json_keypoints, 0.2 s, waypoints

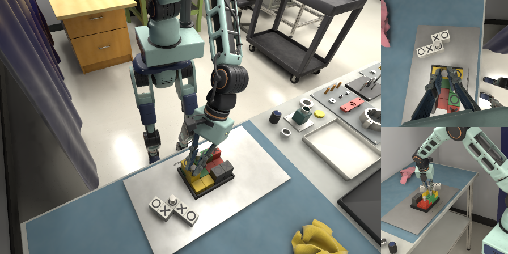R 631 -88 967, 20 -34 -92, -86 -51 0, 17. Camera 929 -238 1546, -59 26 -77, 35 94 4
{"arm": {"points": [606.8, -47.0, 1077.7, 646.6, -78.1, 967.3, 614.6, -97.1, 967.3]}}

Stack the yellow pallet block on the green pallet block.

{"arm": {"points": [607.0, -47.1, 1075.8, 657.1, -72.0, 965.3, 604.3, -103.4, 965.5]}}
